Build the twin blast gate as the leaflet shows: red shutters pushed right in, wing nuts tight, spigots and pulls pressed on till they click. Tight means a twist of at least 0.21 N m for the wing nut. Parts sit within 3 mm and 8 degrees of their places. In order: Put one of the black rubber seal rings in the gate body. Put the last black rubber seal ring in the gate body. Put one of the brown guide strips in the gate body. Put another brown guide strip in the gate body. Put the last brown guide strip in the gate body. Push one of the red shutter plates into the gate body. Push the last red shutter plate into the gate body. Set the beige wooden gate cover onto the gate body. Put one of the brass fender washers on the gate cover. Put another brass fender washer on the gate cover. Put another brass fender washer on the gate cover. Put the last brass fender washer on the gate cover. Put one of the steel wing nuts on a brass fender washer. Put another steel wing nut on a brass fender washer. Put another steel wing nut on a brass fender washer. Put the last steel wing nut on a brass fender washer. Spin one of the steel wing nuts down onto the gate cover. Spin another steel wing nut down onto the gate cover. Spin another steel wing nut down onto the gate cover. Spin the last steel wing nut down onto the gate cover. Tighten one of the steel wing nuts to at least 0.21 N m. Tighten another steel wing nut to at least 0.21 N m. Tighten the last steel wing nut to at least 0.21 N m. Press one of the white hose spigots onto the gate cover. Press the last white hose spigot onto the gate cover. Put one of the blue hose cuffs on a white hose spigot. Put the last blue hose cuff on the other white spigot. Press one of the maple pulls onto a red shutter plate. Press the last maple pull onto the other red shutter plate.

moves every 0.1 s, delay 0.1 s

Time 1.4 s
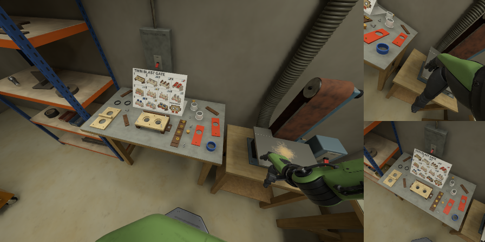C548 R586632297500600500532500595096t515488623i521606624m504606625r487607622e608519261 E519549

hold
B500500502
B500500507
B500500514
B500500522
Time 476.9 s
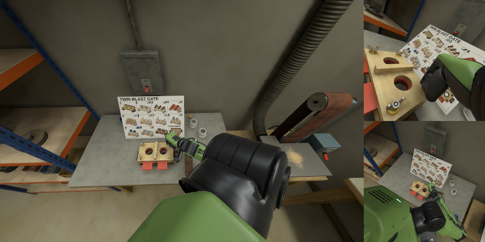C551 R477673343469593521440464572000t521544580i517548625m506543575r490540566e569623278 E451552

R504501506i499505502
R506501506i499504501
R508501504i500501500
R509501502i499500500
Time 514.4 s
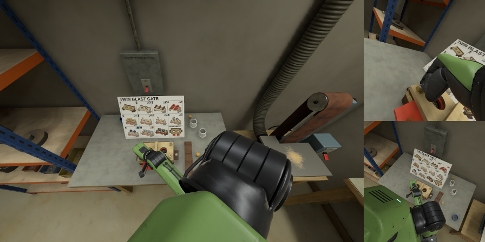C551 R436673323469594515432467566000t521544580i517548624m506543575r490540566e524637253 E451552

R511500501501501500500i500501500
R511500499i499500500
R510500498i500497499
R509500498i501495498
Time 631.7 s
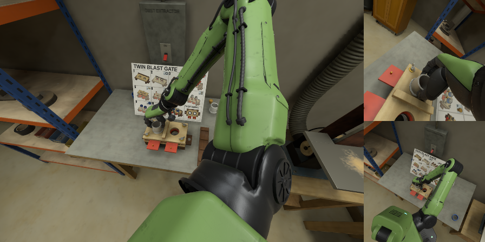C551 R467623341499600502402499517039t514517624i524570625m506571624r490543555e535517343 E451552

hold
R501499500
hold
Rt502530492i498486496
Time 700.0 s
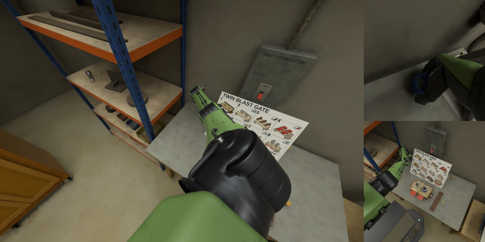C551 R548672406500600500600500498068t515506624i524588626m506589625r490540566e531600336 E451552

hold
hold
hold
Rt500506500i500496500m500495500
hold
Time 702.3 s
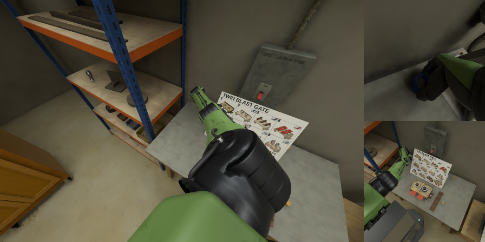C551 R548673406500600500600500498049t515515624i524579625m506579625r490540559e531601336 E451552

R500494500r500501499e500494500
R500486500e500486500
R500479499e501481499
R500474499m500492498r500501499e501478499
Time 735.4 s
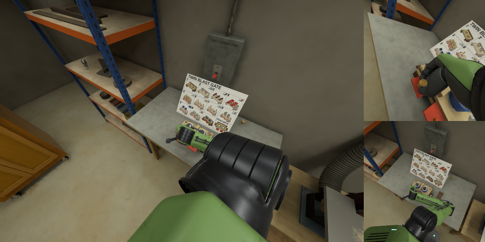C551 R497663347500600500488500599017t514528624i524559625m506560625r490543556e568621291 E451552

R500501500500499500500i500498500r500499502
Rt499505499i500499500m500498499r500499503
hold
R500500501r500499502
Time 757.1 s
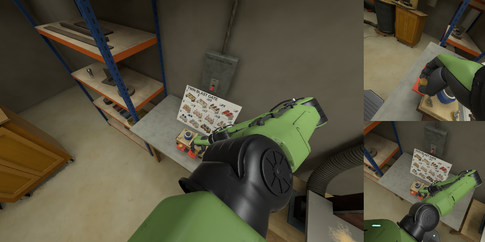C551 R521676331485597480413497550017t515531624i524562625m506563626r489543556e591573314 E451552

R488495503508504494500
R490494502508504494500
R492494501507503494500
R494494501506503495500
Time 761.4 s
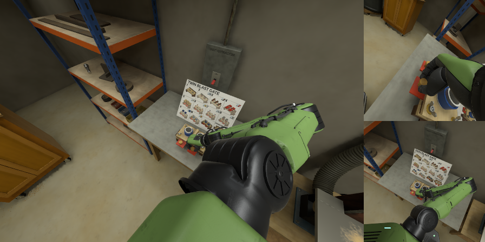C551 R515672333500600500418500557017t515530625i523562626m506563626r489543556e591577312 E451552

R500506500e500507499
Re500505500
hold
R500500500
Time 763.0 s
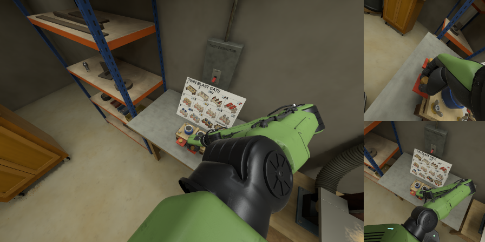C551 R515673333500600500418500557011t515534624i523560625m506560625r489543556e591577311 E451552

R500500501t499505499i499498499
Rt499504499i499499500m500498499
R501500502t499504499r501499501
Ri500499500
hold
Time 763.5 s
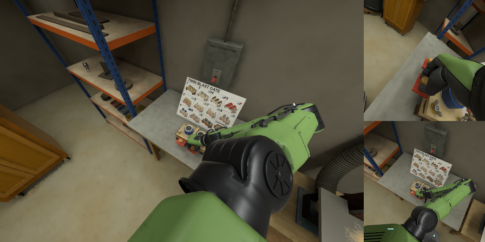C551 R515673334500600500418500557012t516533624i523561625m506560625r490543556e591577312 E451552

Ri500498499m500499500
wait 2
Rt498503499r500500501
R500500500i500499500r500500502
R499500499t498502500
R499500499500501500500m501500500r500499502
Ri500499500
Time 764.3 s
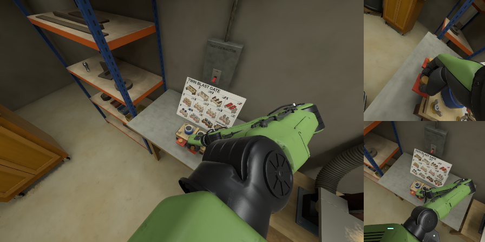C551 R515673334500600500418500557012t515533624i523561625m506560625r490542558e591577311 E451552

Rt500502499
Rr500500501
hold
Rm499500500r500500501
hold
R500498500m500499500
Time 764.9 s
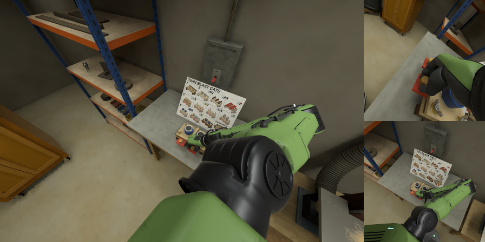C551 R515673334500600500418500557013t515533624i524561625m506560625r490541560e591577311 E451552

R500497500t500502500
hold
hold
hold
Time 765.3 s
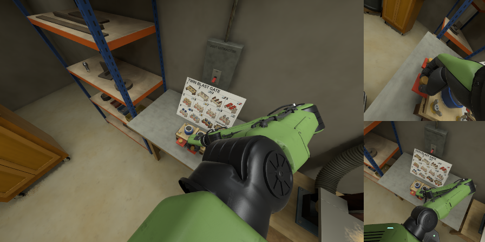C551 R515673334500600500418501557014t515532624i524562625m507561626r490541561e591577311 E451552

Rt500502500i500499500
Rt500501500i500499500m500499500
Rt500499500i500501500m500501500
Rt500497500i500503500m500503500
Rt500496500i500504500m500504500
Rt500494500i500506500m500508500r500500501
Rt500488500i500512500m500514499r500499503
Ri500510500m500512499r500499504
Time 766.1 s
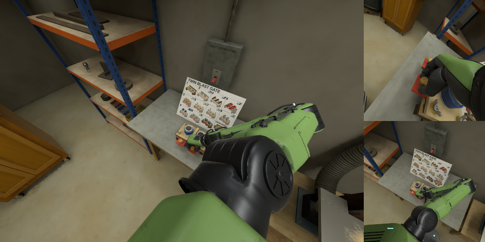C551 R515672334500600500418501557023t514528625i524566626m507565626r490541561e591577311 E451552

Rr500499504
Rm500502500
hold
Rt501499500
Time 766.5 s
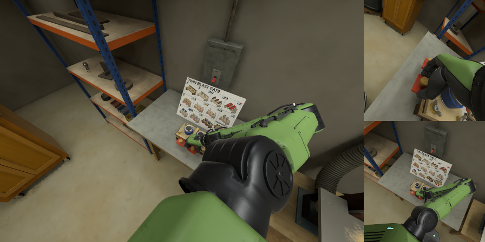C551 R515672334500600500418501557044t514518625i524576626m507577625r490540566e591577311 E451552

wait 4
R500498500e501499498
R500492500e501493498
R500484500e500485499
R500477499e499477503
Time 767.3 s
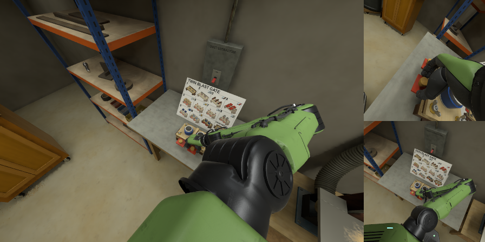C551 R515673334500600500418500557044t515517625i524576626m507577625r490540566e591577311 E451552

R500473499e498472506
R500473500e498473506
R500476500e500477501
R501483499e503485493
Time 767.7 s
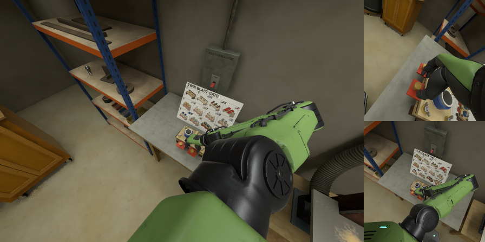C551 R515672334501600499418501557044t515517625i524576626m507577625r490540566e591576313 E451552

Re502494493
hold
hold
hold
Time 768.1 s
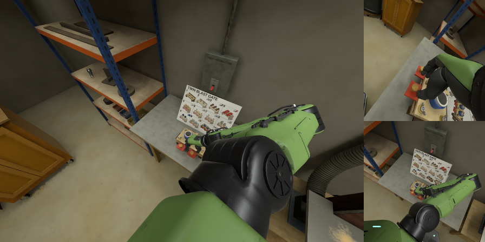C551 R515673333500600500418500557044t515517625i524576626m507577625r490540566e591577311 E451552

hold
R497498497500500501500t500496500i500504500m499503500
R494496493499501502500t500488500i500512500m499512500
R489493489498501504500t500480500i500520500m500520500
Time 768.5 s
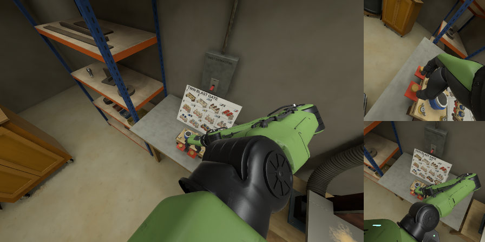C551 R515673333500600500418500557044t515517625i524576626m507577625r490540566e591577311 E451552

R485491486498502505500t500477499i499521500m500525500
R483490484498502506500t500481498i499516499m500519500
R482490483497502507500
R482489482497502508500i500504499
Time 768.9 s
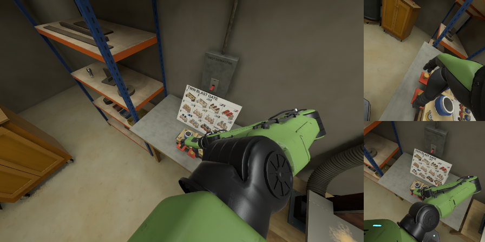C551 R509669327493600497420496560095t515492624i524602626m506603626r490540566e592580307 E451552

R482487482497502508500
R482485483497502507500
R481484484497502507500
R482484485498502507500
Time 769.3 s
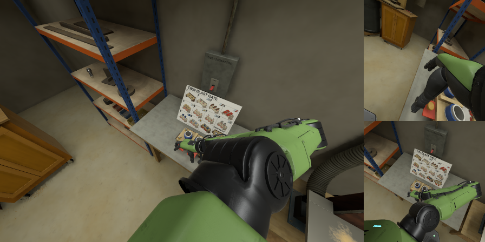C551 R501664320482598493422490562096t515488623i523605624m506607626r490540566e594585302 E451552

R485486487498502506500
R489489491498502505500
R492492495499501504500
R495495497
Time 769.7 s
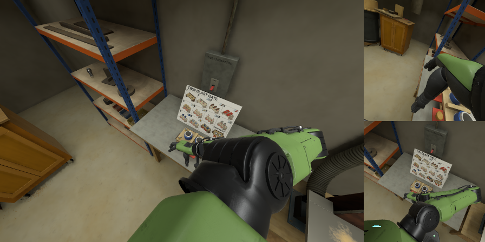C551 R494658315473596491425485565096t515488623i523605624m506607626r490540566e594589297 E451552

hold
hold
hold
hold
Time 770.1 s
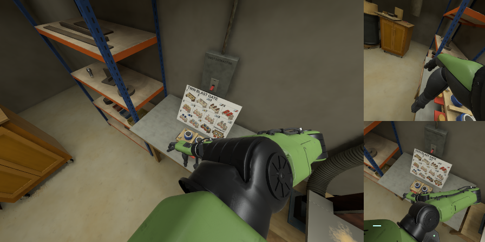C551 R493656314471595491426484565096t515488623i523605624m506607626r490540566e594589296 E451552

hold
hold
hold
hold
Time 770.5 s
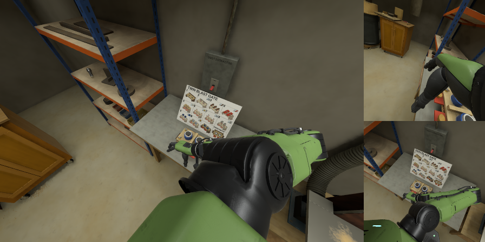C551 R493656314471595491426484565096t515488623i523605624m506607626r490540566e594589296 E451552

hold
hold
hold
hold
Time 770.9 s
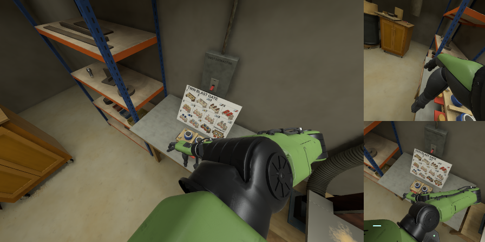C551 R493656314471595491426484565096t515488623i523605624m506607626r490540566e594589296 E451552

done
